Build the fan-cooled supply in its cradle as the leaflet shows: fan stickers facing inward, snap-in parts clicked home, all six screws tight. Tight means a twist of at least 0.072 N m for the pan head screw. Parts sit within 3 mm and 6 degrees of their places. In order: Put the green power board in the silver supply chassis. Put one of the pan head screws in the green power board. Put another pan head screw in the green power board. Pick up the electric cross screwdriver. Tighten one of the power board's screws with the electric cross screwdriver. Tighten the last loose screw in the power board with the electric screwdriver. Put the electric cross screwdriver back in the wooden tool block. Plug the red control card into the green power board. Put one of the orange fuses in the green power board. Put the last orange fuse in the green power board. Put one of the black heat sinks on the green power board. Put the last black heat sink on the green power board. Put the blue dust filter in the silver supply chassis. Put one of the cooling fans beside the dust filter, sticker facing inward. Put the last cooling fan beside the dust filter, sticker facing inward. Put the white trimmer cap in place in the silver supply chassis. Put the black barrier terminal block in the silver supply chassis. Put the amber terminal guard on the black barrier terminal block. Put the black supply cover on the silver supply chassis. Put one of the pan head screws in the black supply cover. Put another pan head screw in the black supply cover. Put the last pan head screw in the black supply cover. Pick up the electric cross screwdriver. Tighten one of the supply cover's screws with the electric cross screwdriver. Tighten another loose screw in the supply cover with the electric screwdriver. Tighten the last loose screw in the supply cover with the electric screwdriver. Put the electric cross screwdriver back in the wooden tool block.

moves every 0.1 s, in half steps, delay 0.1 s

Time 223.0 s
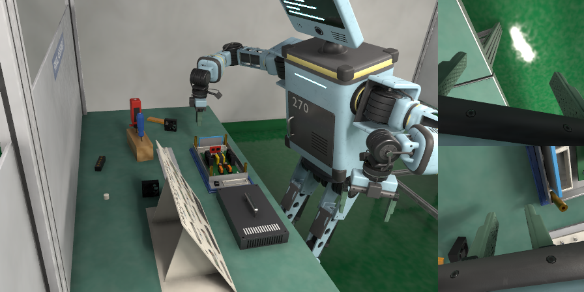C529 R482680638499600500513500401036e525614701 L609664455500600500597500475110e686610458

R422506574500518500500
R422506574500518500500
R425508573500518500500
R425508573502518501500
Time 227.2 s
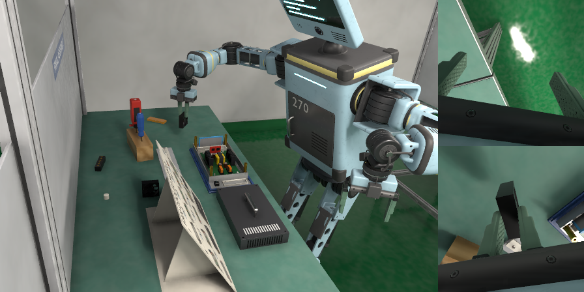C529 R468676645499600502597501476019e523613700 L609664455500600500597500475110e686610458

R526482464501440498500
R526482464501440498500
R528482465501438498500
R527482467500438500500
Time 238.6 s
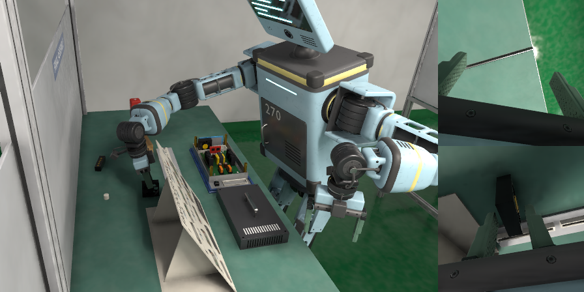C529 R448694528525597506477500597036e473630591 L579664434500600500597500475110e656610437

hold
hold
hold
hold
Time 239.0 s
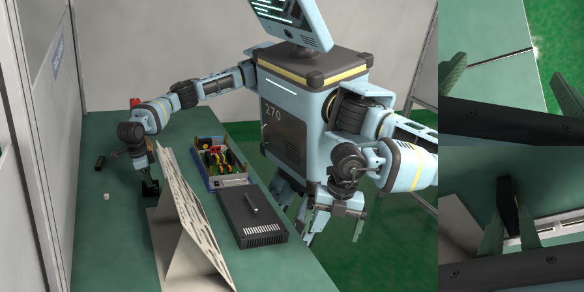C529 R448694528525597506477500597019e473630591 L579664434500600500597500475110e656610437

hold
R500492500
R502482501500502500500
R508468511503514504500
R515458524505530507500
R521458534507540508500
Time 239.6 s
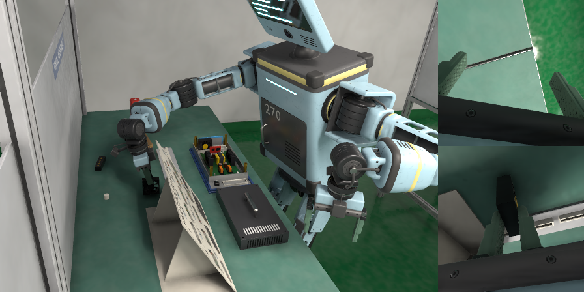C529 R449689530523597506484498599019e471629597 L579664434500600500597500475110e656610437

R524466536507544508500
R521478529508538506500e490490549
R517484523506532506500e493490535
R522480518506538506500e496492534
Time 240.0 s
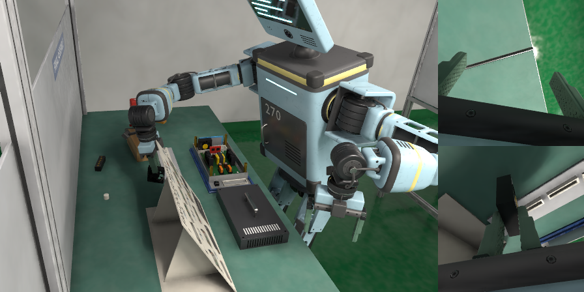C529 R453682536518598504514493599019e468627609 L579664434500600500597500475110e656610437

R529474518506548510500e496492537
R536472513506554510500e497492530
R542470507506558510500e497492523
R544468499504562509500e498490512
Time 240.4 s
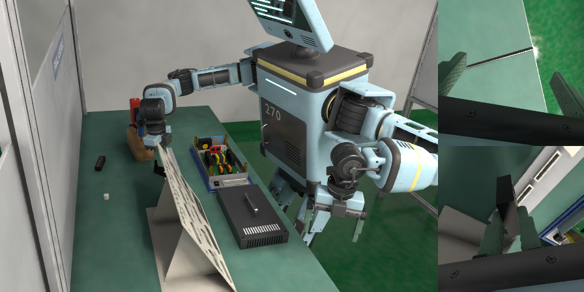C529 R460677540512599502549493587019e467625615 L579664434500600500597500475110e656610437

R545470492503562511500
R546468486502560510500
R545472483502558510500
R538474484501550507500
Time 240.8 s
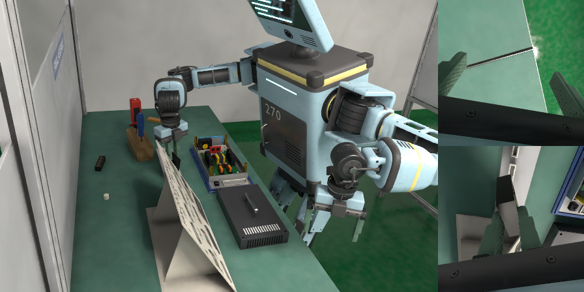C529 R468671538505600500579496561019e467624616 L579664434500600500597500475110e656610437

R529480488500538504500
R517490493499522502500
hold
hold
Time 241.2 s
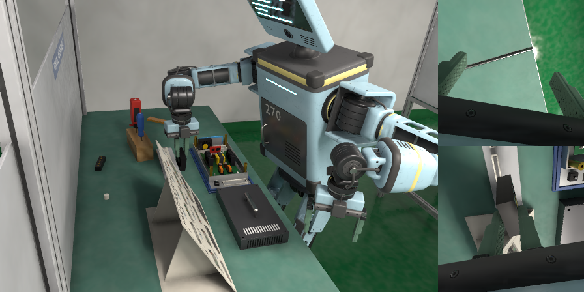C529 R475667536500600499593500536019e467623613 L579664434500600500597500475110e656610437

hold
B499499499
B496495497
B493489493
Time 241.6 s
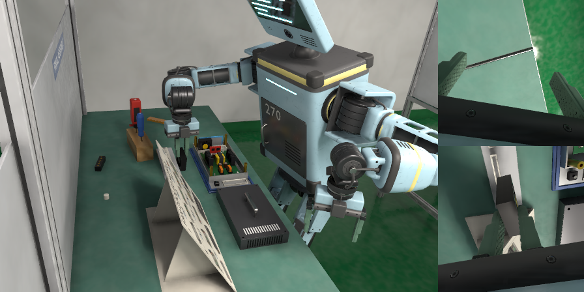C529 R475667536500600499593500535019e468623614 L579664434500600500597500475110e656610437

B489483489
B485478486
B482473483
B479470480
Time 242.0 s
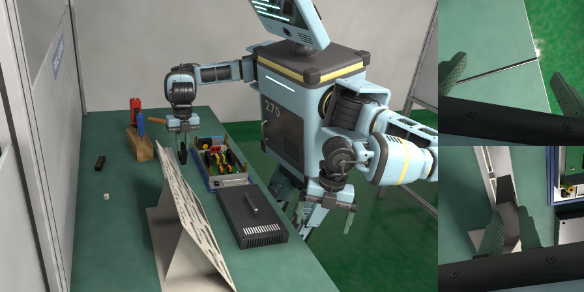C529 R475667549500600499595500532019e470623624 L575664444500600500596500472110e653610443

B477467478
B476466478
B476465477
B476465477
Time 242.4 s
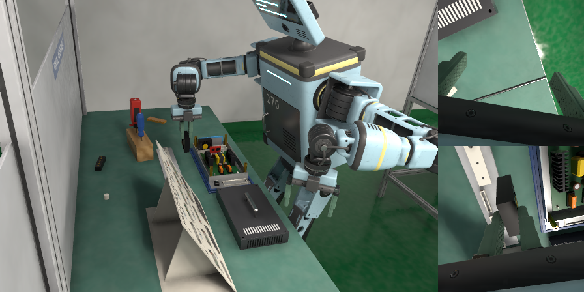C529 R476667574500600498597500526019e476623648 L570664462500600500594500465110e648610455

B477466478
B478468479
B480470481
B482474483
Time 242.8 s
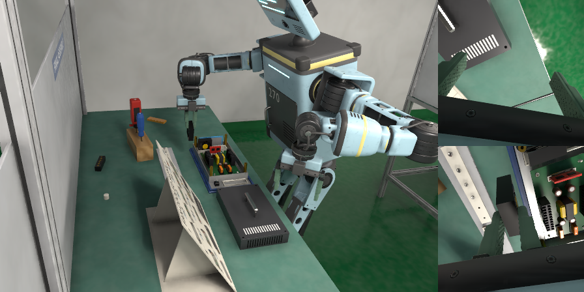C529 R479667599500600498598500520019e484623673 L565664481500600500591500459110e642610469

B485479486
B489484489
B493489493
hold
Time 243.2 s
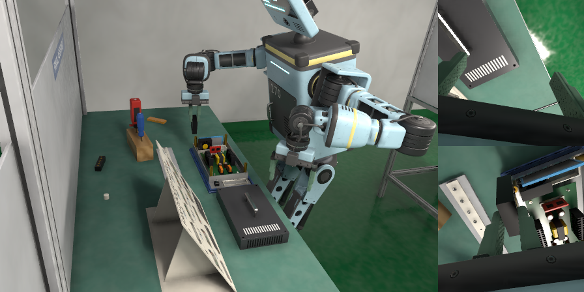C529 R482667614500600498599500516019e491623691 L563663492500600500590500455110e639610479

hold
hold
hold
hold
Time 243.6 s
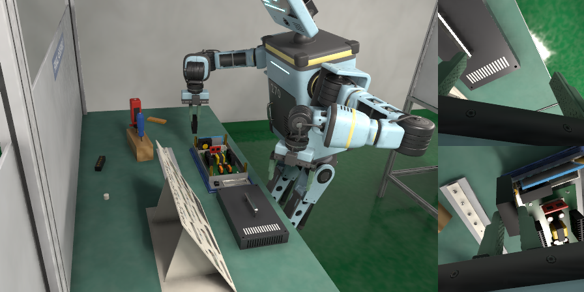C529 R482667613500600499599500516019e491623691 L563664492500600500590500455110e639610479

hold
hold
hold
R510500501499516502500
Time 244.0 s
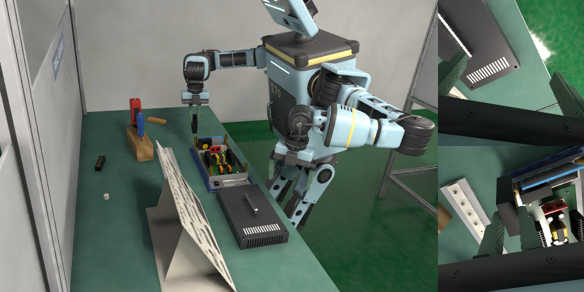C529 R482667614500600499599500516019e491623691 L563664492500600500590500455110e639610479

R524498503500534506500
R534498504500548508500
R539498503498556508500
R541498501495560509500
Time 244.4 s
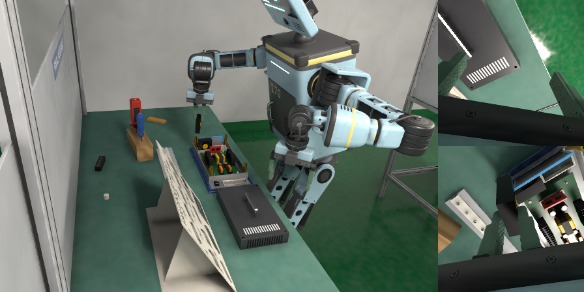C529 R489667614494600498598506483019e491624692 L563664492500600500590500455110e639610479

R543498502495560509500
R543498502493562508500e499494498
R543498502491562508500e497482497
R541498503491560510500e496486493
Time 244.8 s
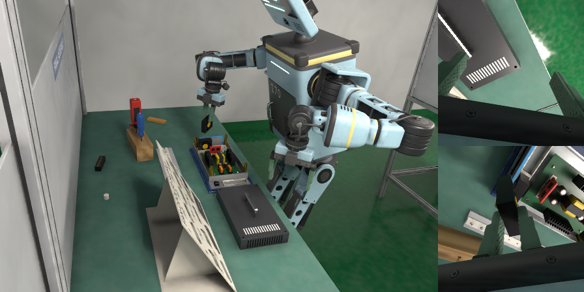C529 R498666615485599497580510441019e491624691 L563664492500600500590500455110e639610479

R543500504491560510500e495484488
R543500504490562507500e494484486
R541504501488560507500e494478484
R535536502488550507500e498504485
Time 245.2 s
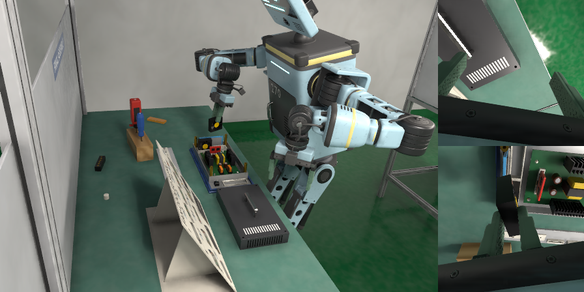C529 R507667615478597497546508411019e490620688 L563664492500600500590500455110e639610479

R527562501490536505500e505534491
R516574503495522503500e509548496
R506560502498510501500e508536500
R502534501
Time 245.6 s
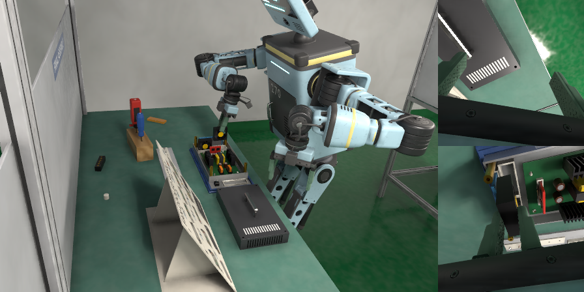C529 R511679615474596497529505404019e491626687 L563663492500600500590500455110e639610479

R500512500
hold
hold
R501514498499500502500
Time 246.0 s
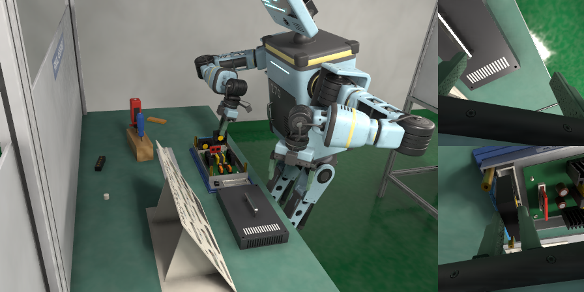C529 R511682615474597497528504404019e492629687 L563664492500600500590500455110e639610479

R499528498499502502500
R501522498
hold
hold
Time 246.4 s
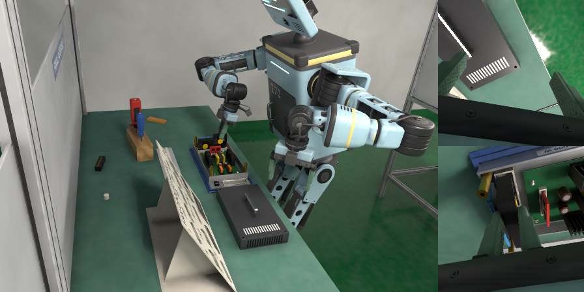C529 R511685615473596497527504404019e492631687 L563664492500600500590500455110e639610479

hold
R500500500
R498502499
R498506499
R500510500
R500510500
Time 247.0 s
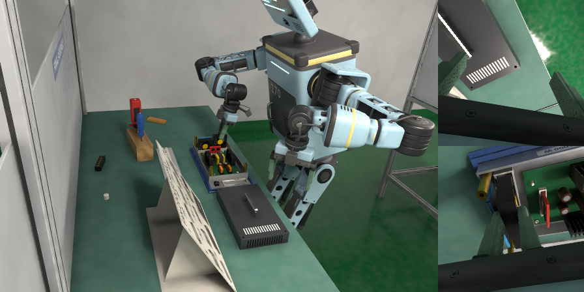C529 R510687615473596497527504404019e492632687 L563664492500600500590500455110e639610479

R500510500
R502512501
R502512501
R500512500
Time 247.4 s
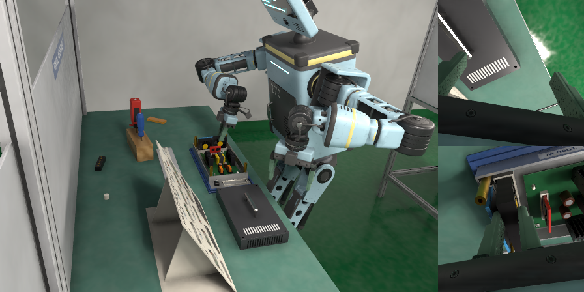C529 R511689615473596497527504404019e493633687 L563664492500600500590500455110e639610479

R500512500
R500508500
hold
hold
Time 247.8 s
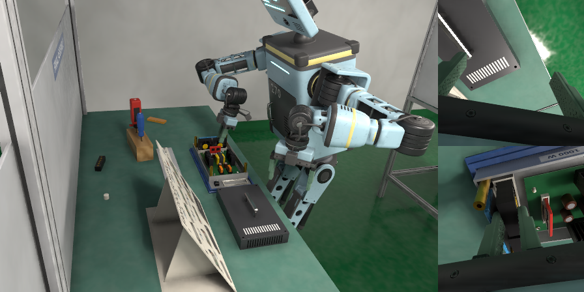C529 R511691615473596497527504404019e493634687 L563664492500600500590500455110e639610479

R500502500500500500514
R500502500500500500505
R500500500
hold
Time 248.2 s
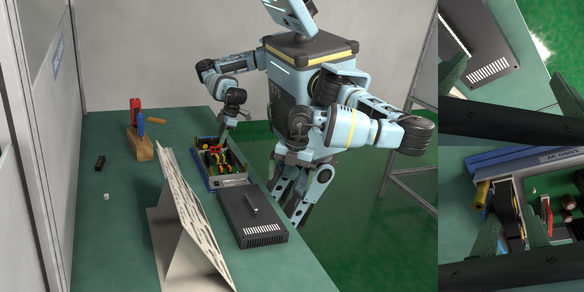C529 R511691615473596497527504404024e493634687 L563664492500600500590500455110e639610479

hold
hold
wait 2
R500486500 L494484484498516499460
R499468504 L489466468496532499460
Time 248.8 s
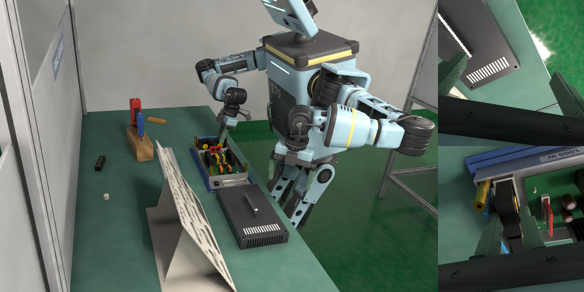C529 R511690615473596497527504404024e493634687 L563663492500600500589500454110e639610479

R493452517501498498500 L484450454496546499460
R486446535503494497500e495456540 L480442446496554499460
R476450562504490495500e503450576 L479436442494558498460
R468460582504486493500 L478434439492560498468
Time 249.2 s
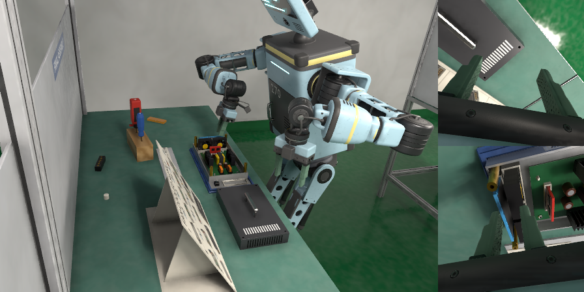C529 R508680620474597497531505405024e492625696 L559652481499600497567498426059e635609478

R467472584504486493500 L477436441493562496500
R473482573504488495500 L479436442493560496500
R478488560504490495500 L480436440493560496500
R480490557504492495500 L480438438493560496500
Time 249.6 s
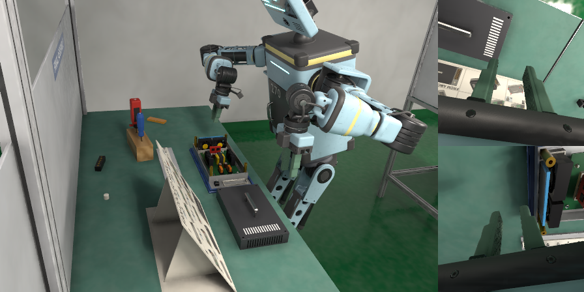C529 R502675637479598497540506408024e499620717 L555638468499600492528493404034e628607475

R481488574504488493500 L480438440493558494500
R481486594504484493500 L479440444492556493500
R486484606502484492500 L482448453493548494500
R492484608503484490500 L487462465495538496500
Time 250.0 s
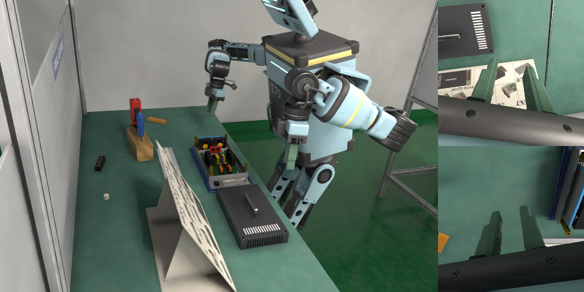C529 R498672655484599498549506413024e513615736 L550625456499599489486489402034e618603474

R496482607503482490500 L493480479497520497500e488488497
R500482608504482493500 L498494491498506499500e498490499
R504482609504482493500
R508484610503482490500
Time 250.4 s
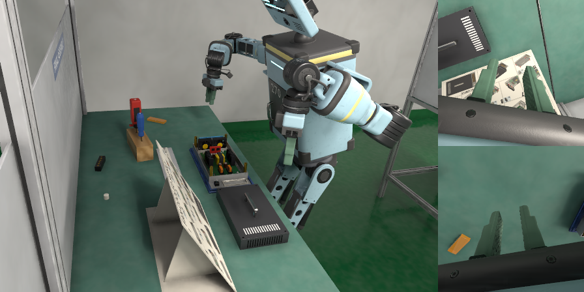C529 R497668675490600499559505419024e529611749 L549621452499599487473488405034e617602474

R508484609503484490500
R509484605502484492500
R510486588502486494500e575496520
R510490565502488494500
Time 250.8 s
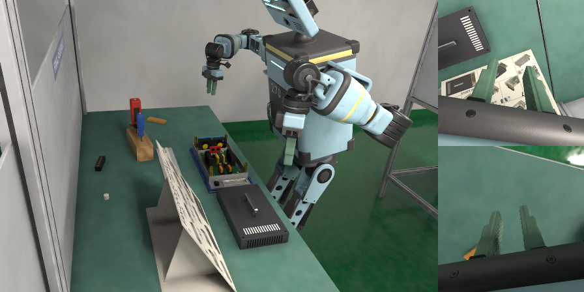C529 R499664702498600499569501428024e555607759 L549621452498599487473487405034e617602474

R505496535
hold
R499500502
hold
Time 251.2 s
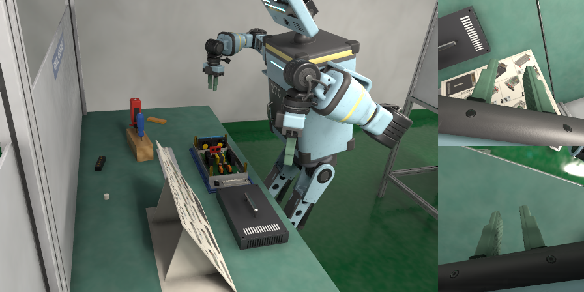C529 R500664708500600500572500431024e558607760 L549621452498599487473487405034e617602474

hold
B501498498
B504494495
B507489491
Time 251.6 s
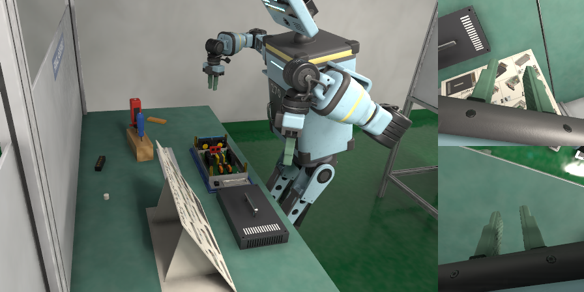C529 R501663709500600500572500431024e559607760 L548621452498599487473487405034e616602474

B509484487
B511480483
B514476479
B516473476
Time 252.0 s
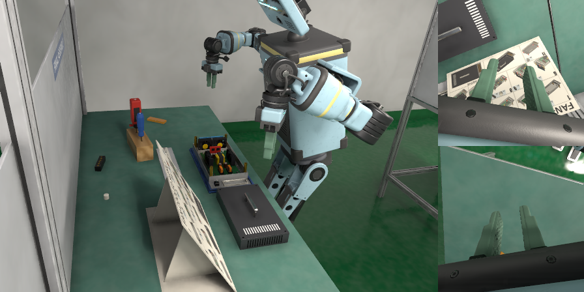C529 R498663721500600500568500427024e559607769 L532621462498599487468487406034e601602480

B517470474
B518467472
B520465470
B521464468
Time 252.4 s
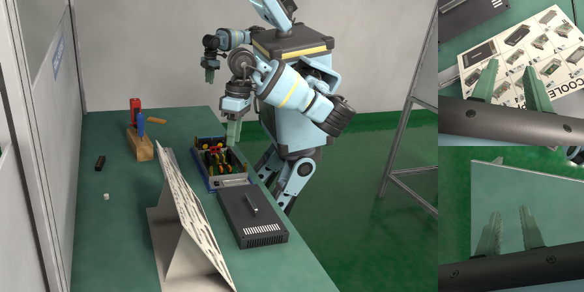C529 R496664740500600500562500422024e560607783 L508621479497599488460487409034e578602491

B521462467
B521461467
B522461467
L502498502 B522462467
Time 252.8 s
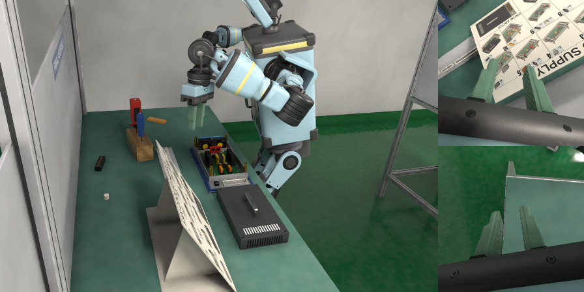C529 R495664760500600500555500416024e563607795 L484621499496599488452487413034e559602503

B521463468
B519465470
B518467472
B517469474
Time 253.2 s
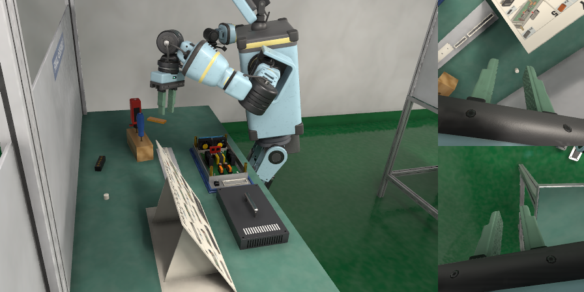C529 R496664784500600500546500411024e568607814 L459621526495599488443487419034e530602524

B516472476
B514476479
B512480482
B510484486
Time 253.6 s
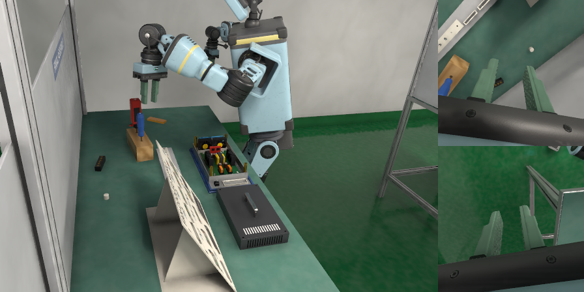C529 R498664799500600500540500408024e572607824 L444621544494599489438487422034e515602537

B507488489
B504493494
hold
hold
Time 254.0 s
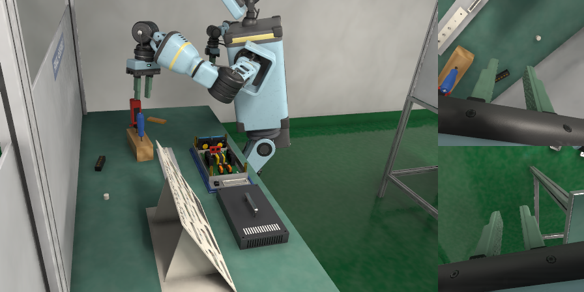C529 R499664804500600500538500408024e573607827 L440621550494599489437487424034e510602542

hold
hold
hold
L489524491498514498500
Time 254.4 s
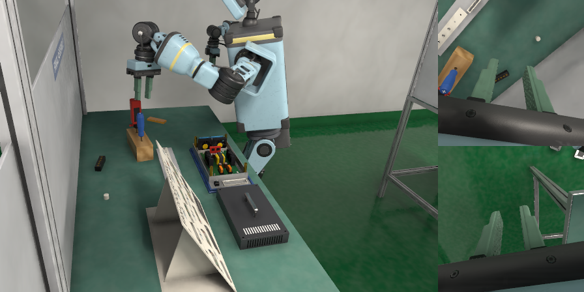C529 R499664803500600500538500408024e573607827 L440621549493599489437487424034e511602542

L479552479496528499500
L471574468494538497500
L465584462492546497500
L462592461491550495500
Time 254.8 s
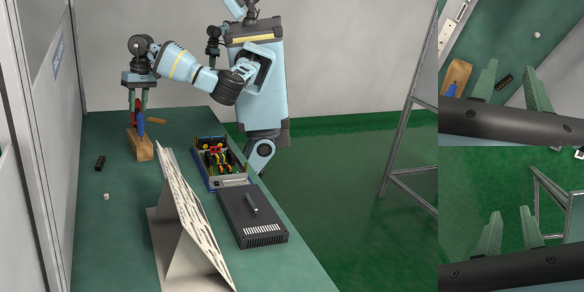C529 R499664803500600500538500408024e573607827 L435633544493599487421486440034e511604541

L460594461491552495500
L461594463491552495500
L461592463489550495500
L460592461489550495500
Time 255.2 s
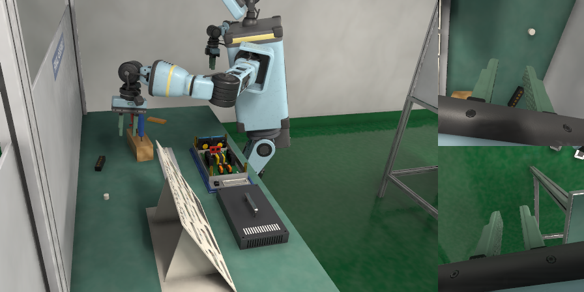C529 R499664803500600500538500408024e573607827 L427653536491598484404487475034e509606542

L462594461491552493500
L461594463491552493500
L461594463489550493500e454514520
L461592463489550493500e449516525
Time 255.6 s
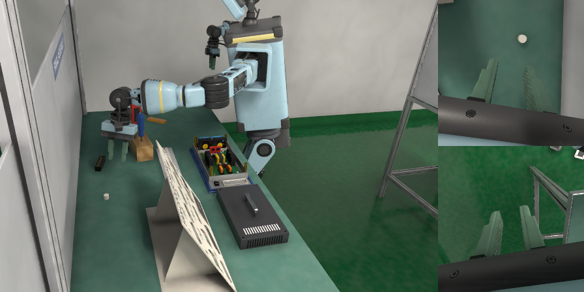C529 R499664803500600500538500408024e573607827 L418676527490598480402493517034e499610546

L461588463489548493500
L468576470491540495500
L475558477494532497500
L486530488496518499500
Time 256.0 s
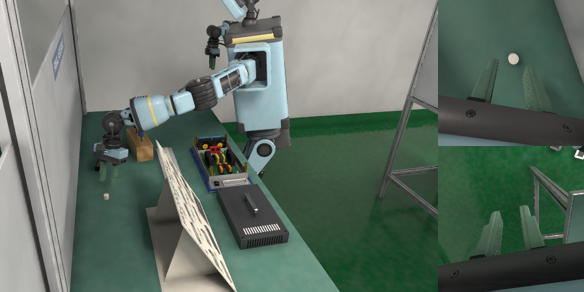C529 R499663803500600500538500408024e573607827 L411692520488597478411500546034e489616552

hold
hold
L500500500
L500504500
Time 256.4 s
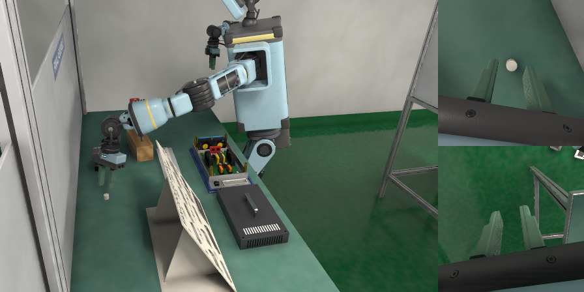C529 R499664803500600500538500408024e573607827 L410693520487597477413500549034e488617553

L497524506
L495544511
L497554508
L498546502
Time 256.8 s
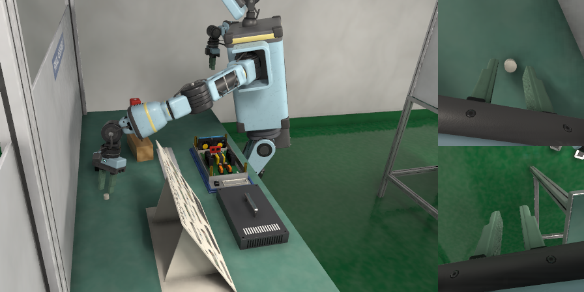C529 R499664803500600500538500408024e573607827 L410700521487597477413500549034e486619554

L500528500
hold
hold
hold
L500500500500500500466
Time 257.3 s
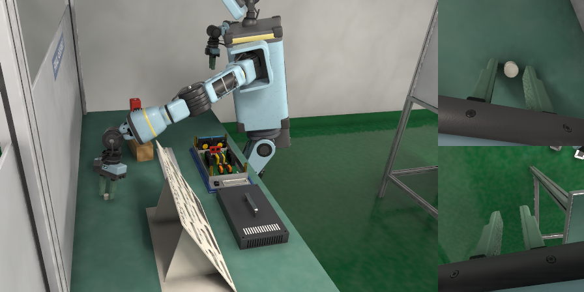C529 R499664803500600500538500408024e573607827 L410705521487596477413500549034e485622556

hold
hold
hold
hold
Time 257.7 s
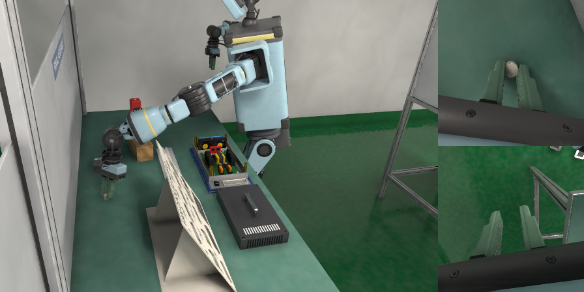C529 R499664803500600500538500408024e573607827 L410705521487596477413500548017e485622556

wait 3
L500492500
L500480500
L500458500
L502436500
L506414501500498500500
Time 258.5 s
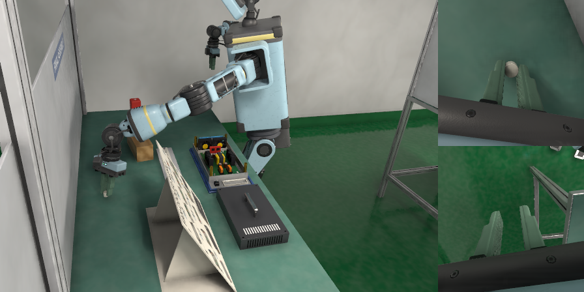C529 R499664803500600500538500408024e573607827 L410698521487596477413500549017e488618553

L510402503e529454476
L521398505502496500500
L536408509502492498500
L558440514502486498500
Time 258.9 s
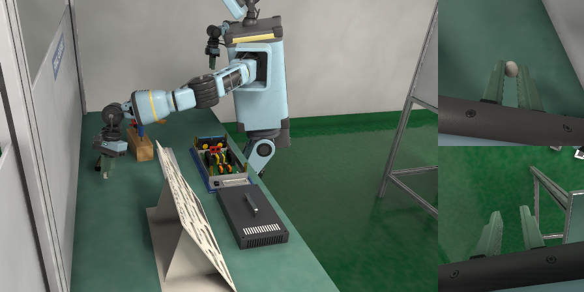C529 R499663803500600500538500408024e573607827 L412680522487596477412499547017e494611549

L579468517502482500500
L596492521502478500500
L602502524502476498500
L604508524502476498500
